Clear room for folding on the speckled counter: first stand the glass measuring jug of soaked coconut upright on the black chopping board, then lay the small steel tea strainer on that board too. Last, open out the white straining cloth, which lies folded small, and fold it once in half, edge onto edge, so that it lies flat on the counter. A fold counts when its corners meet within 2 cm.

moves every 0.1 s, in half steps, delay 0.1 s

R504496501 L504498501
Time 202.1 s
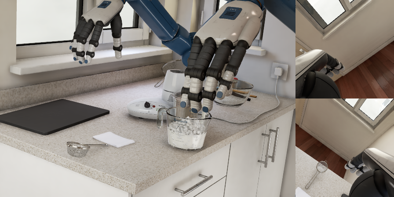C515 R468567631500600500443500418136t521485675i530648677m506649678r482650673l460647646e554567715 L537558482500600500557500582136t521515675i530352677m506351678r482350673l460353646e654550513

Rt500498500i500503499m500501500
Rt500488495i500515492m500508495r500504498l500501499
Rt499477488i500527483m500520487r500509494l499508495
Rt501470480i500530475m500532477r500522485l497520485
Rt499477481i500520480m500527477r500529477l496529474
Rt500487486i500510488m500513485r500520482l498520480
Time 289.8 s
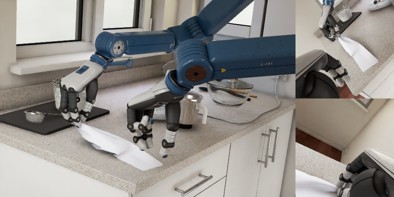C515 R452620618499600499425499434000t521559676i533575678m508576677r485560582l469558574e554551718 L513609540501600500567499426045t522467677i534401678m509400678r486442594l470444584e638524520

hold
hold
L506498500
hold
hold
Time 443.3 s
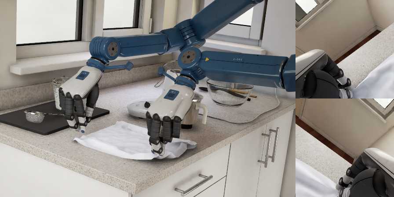C515 R456625618501600501443502418000t520558677i533569678m509573678r486557594l470556585e547554722 L519624579501600501557499582000t521442677i534431678m509430678r486439579l469440572e632548542

hold
R508482508 L506484507500500502500e504510509
R513468517498502500500 L510468514503502503500e515522509
R519452526 L516450523504504507500
R524442531500502500500 L521440528504506509500
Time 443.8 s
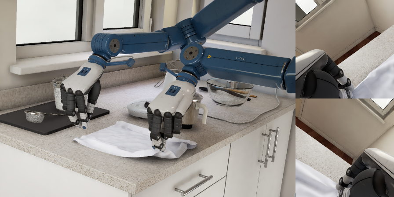C515 R457621621501600500442501418000t520558677i533569678m509573678r486557594l470556585e548553725 L519620581499600502558498581000t521442677i534431678m509430678r486439579l469440572e634551542

R525432535500502502500 L525432533504506509500
R526430539500502500500 L525430535504506507500
R529430542 L524428539505506505500e496488491
R530432544 L527430541505504505500e486472485
R530434546501500498500 L529430542505504503500e483470490
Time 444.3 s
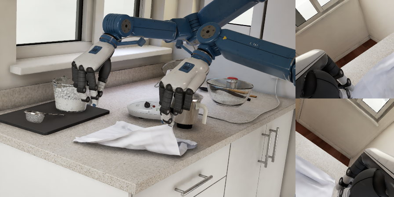C515 R463603631499600499441499419000t520558677i533569678m509573678r486557594l470556585e555548735 L525602590491599507562500578000t521442677i534431678m509430678r486439579l469440572e637551537

R531434548 L529430542503504503500e485480498
R530430546501502498500 L529430542505504503500e485486506
R528430545 L527430541504504501500e484486508
R524428539 L524424537504504501500e478472503
R523426535 L521422534503504503500e466444490
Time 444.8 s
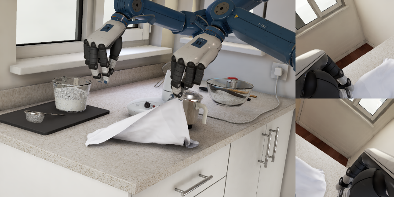C515 R471585643499600499440499420000t520558677i533569678m509573678r486557594l470556585e564545744 L532584601487599510565500576000t521442677i534431678m509430678r486439579l469440572e635546534

R522424531 L518420530503504503500e460418479
R520424530 L518418529504504501500e457404478
R518422529 L517414527504504501500e460398481
R519422526 L517416525e463396485
R516426523 L514424521502502500500e467394486
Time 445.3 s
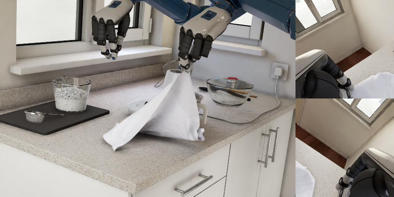C515 R475565651499600499440499420000t520558677i533569678m509573678r486557594l470556585e567541749 L536563609484598513567501575000t521441677i534431678m509430678r486439579l469440572e626526528

R513436517 L511436518502504500500e474400488
R509452512 L507450513502504500500e482418492
R506466507 L506464507502502500500e489446497
R505482503 L505480503e494478501
Le497492503
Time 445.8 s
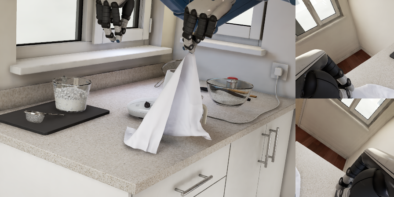C515 R477553655500600500440499420000t520558677i533569678m509573678r486557594l470556585e565538750 L537550612483597515568500573000t521441677i534431678m509430678r486439579l469440572e621504525

hold
hold
hold
hold
hold
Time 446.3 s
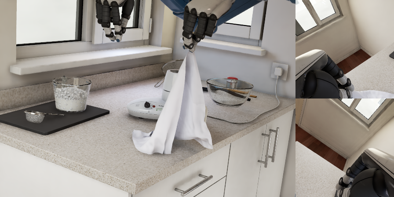C515 R477553655500600500440500420000t520558677i533569678m509573678r486557594l470556585e565538750 L537550612484598515568500573000t521441677i534431678m509430678r486439579l469440572e621503525

hold
hold
hold
hold
hold
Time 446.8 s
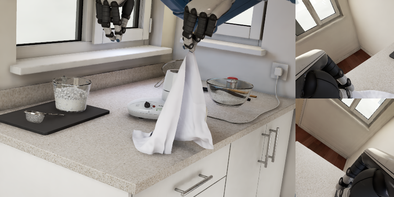C515 R477553655500600500440500420000t520558677i533569678m509573678r486557594l470556585e565538750 L537550612484598515568500573000t521441677i534431678m509430678r486439579l469440572e621503525

hold
hold
hold
hold
hold
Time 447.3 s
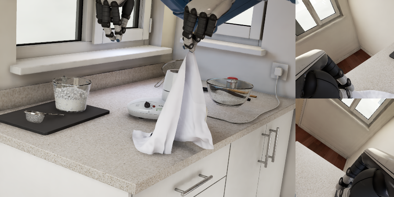C515 R477553655500600500440500420000t520558677i533569678m509573678r486557594l470556585e565538750 L537550612484598515568500573000t521441677i534431678m509430678r486439579l469440572e621503525

hold
hold
hold
hold
hold
